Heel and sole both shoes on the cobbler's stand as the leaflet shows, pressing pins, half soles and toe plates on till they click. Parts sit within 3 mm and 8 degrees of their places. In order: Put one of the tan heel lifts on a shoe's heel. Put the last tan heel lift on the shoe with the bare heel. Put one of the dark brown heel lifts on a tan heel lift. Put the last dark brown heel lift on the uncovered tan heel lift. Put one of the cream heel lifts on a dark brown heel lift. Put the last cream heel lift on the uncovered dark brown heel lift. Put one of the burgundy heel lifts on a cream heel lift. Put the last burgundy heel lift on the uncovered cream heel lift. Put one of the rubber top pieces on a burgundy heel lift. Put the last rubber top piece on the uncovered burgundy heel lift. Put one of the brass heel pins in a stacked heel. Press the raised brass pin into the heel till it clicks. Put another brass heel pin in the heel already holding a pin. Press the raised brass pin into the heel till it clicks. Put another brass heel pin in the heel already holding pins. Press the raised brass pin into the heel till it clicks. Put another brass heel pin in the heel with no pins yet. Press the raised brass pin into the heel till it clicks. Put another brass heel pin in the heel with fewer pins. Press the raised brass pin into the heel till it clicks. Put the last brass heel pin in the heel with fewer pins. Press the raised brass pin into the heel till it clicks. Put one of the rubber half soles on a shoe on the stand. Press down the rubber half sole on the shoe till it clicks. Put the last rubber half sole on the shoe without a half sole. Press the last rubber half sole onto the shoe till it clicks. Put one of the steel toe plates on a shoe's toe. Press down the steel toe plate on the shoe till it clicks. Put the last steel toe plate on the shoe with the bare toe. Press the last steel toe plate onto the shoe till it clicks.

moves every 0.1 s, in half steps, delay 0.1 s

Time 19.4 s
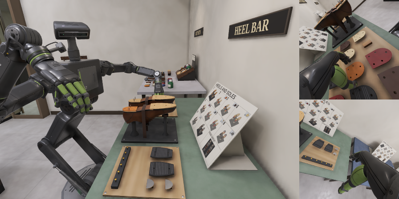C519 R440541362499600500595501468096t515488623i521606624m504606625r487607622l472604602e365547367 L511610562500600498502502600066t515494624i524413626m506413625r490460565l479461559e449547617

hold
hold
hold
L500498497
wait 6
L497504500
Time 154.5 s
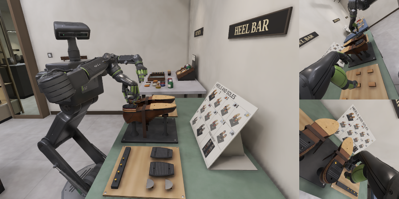C519 R474565440498598480600500491012t514533625i524560626m506560625r490541566l478539560e420531382 L481563551509594467477534591066t515494624i524412626m507413626r490459566l478461559e411529628

hold
R497502500
R497504503
R497508500
R500510497
R498514496i500501500
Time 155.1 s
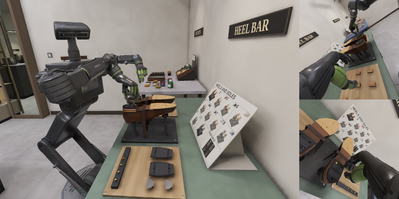C519 R474566440498598481600500491011t514533625i524560625m506560625r490541566l478539560e421532382 L481563551509594467476534591066t515494624i524412626m507413626r490459566l478461559e411529628

R498516496
R498518496
R498518496i500503501
R497520497e498504499
R497524497e498502499
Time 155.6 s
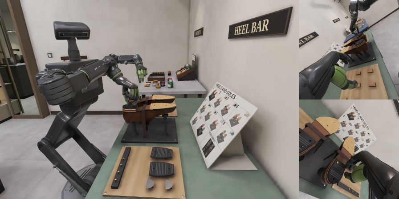C519 R474569440499598481600499491010t514533625i523557624m506560625r490541566l478539560e420533381 L481563551509594467477534591066t515494624i524412626m507413626r490459566l478461559e411529628

R498524496i501506502e500508500
R498522496
Ri501507502
Ri502508503
Ri502509503
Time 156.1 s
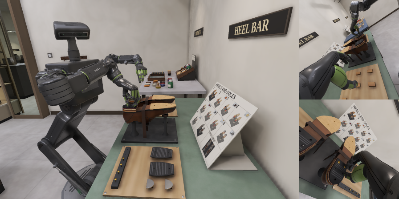C519 R475571440500598481600498491010t514533625i523557624m506560625r490541566l478539560e420534381 L481563551509594467477534591066t515494624i524412626m507413626r490459566l478461559e411529628

hold
R497514495t501499500i502511503m500502501
R497500495i502512503
R496484492i502512503
R498476475i502510502
R493478455i500498499
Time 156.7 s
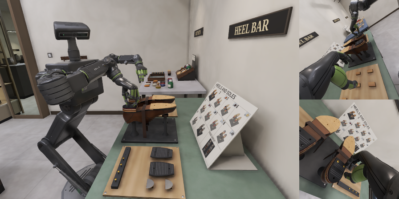C519 R474569439498598481600500491018t515532625i525568627m506561626r490541566l478539560e420533381 L481563551509594467477534591066t515494624i524412626m507413626r490459566l478461559e411529628

R488490427i499493498
R484506403
R484528398i499496499
R486548405
R488568417e420522477
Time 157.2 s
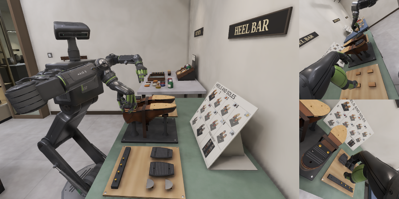C519 R471571417498598481600500491015t515532625i524562625m506562626r490541566l478539560e401536371 L481563550509594467477534591066t515494624i524412626m507413626r490459566l478461559e411529628

R489582426
R488586430
R488586433
R490582434
R491576443
